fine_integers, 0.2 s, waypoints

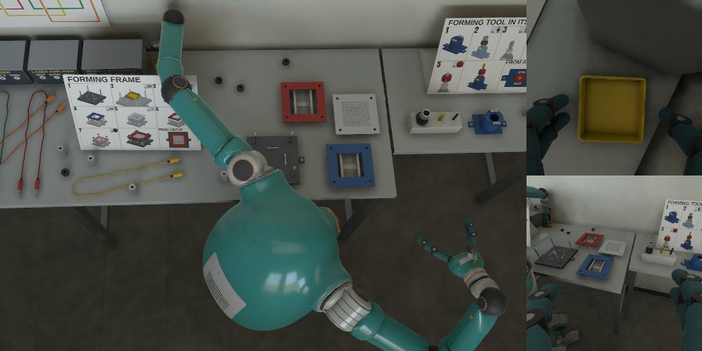R 397 -217 320, 23 87 -45, 97 -23 4, 126, tips 0 -75 146, 12 74 147, -12 74 147. L 33 832 34, -24 3 -97, 13 99 0, 104, tips 0 61 146, 12 -60 147, -12 -60 147. Base. Camera -270 -207 1784, 20 26 -94, 85 -53 4
39731,-21704,31987,-17440,-14142,-11216,12610,0,-7489,14558,1152,7363,14674,-1151,7363,14674,3344,83164,3379,-1870,-28869,-262,10383,0,6096,14556,1151,-5996,14679,-1152,-5998,14678,0,0,0

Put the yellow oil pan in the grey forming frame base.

39721,-21704,31995,-17441,-14135,-11208,12610,0,-7487,14559,1151,7360,14675,-1152,7360,14675,3186,83000,2478,-1886,-28901,-145,10436,0,6125,14552,1152,-6030,14673,-1152,-6031,14672,3,-12,0
